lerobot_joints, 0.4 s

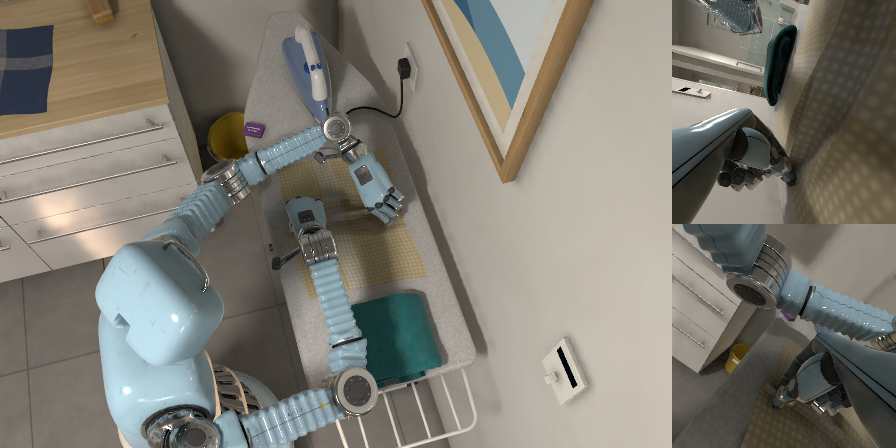R joints 80 10 -61 93 67 -56 3, 382 306 896, 0 0 -100, 1 100 0, 0, tips 16 76 127, 19 91 126, 7 72 70, -9 65 58, -22 62 51. L joints 39 53 1 74 101 -81 -103, 609 287 893, 57 -3 -82, 1 100 -3, 0, tips 17 -74 126, 18 -95 124, 7 -69 78, -9 -62 64, -21 -61 56. Torso joints 310. Camera 289 -427 2337, 11 44 -89, 97 -26 -1
{"right_j1.pos": 80.2, "right_j2.pos": 9.6, "right_j3.pos": -60.6, "right_j4.pos": 92.6, "right_j5.pos": 67.3, "right_j6.pos": -56.4, "right_j7.pos": 3.0, "right_grip.pos": 0, "right_thumb_x.pos": 16.0, "right_thumb_y.pos": 75.9, "right_thumb_z.pos": 127.0, "right_index_x.pos": 18.5, "right_index_y.pos": 90.7, "right_index_z.pos": 126.4, "right_middle_x.pos": 6.9, "right_middle_y.pos": 72.1, "right_middle_z.pos": 69.8, "right_ring_x.pos": -9.5, "right_ring_y.pos": 64.6, "right_ring_z.pos": 57.9, "right_little_x.pos": -21.9, "right_little_y.pos": 62.3, "right_little_z.pos": 51.0, "left_j1.pos": 39.4, "left_j2.pos": 53.3, "left_j3.pos": 0.8, "left_j4.pos": 73.7, "left_j5.pos": 101.0, "left_j6.pos": -81.3, "left_j7.pos": -103.3, "left_grip.pos": 0, "left_thumb_x.pos": 16.9, "left_thumb_y.pos": -74.1, "left_thumb_z.pos": 125.7, "left_index_x.pos": 18.1, "left_index_y.pos": -95.4, "left_index_z.pos": 123.8, "left_middle_x.pos": 6.6, "left_middle_y.pos": -69.1, "left_middle_z.pos": 78.3, "left_ring_x.pos": -9.5, "left_ring_y.pos": -61.7, "left_ring_z.pos": 63.9, "left_little_x.pos": -21.0, "left_little_y.pos": -60.6, "left_little_z.pos": 56.0, "t1.pos": 310.0}

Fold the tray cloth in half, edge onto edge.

{"right_j1.pos": 79.7, "right_j2.pos": 9.7, "right_j3.pos": -60.8, "right_j4.pos": 92.4, "right_j5.pos": 67.1, "right_j6.pos": -56.0, "right_j7.pos": 2.7, "right_grip.pos": 0, "right_thumb_x.pos": 17.6, "right_thumb_y.pos": 93.4, "right_thumb_z.pos": 120.2, "right_index_x.pos": 22.2, "right_index_y.pos": 73.6, "right_index_z.pos": 119.7, "right_middle_x.pos": 6.9, "right_middle_y.pos": 70.5, "right_middle_z.pos": 68.3, "right_ring_x.pos": -9.6, "right_ring_y.pos": 64.1, "right_ring_z.pos": 58.4, "right_little_x.pos": -21.2, "right_little_y.pos": 62.4, "right_little_z.pos": 51.7, "left_j1.pos": 39.8, "left_j2.pos": 52.9, "left_j3.pos": 0.3, "left_j4.pos": 72.9, "left_j5.pos": 100.9, "left_j6.pos": -81.4, "left_j7.pos": -103.6, "left_grip.pos": 0, "left_thumb_x.pos": 17.6, "left_thumb_y.pos": -92.1, "left_thumb_z.pos": 120.3, "left_index_x.pos": 20.9, "left_index_y.pos": -78.0, "left_index_z.pos": 121.0, "left_middle_x.pos": 7.1, "left_middle_y.pos": -65.1, "left_middle_z.pos": 75.1, "left_ring_x.pos": -9.4, "left_ring_y.pos": -62.7, "left_ring_z.pos": 59.7, "left_little_x.pos": -21.2, "left_little_y.pos": -61.9, "left_little_z.pos": 51.1, "t1.pos": 309.5}
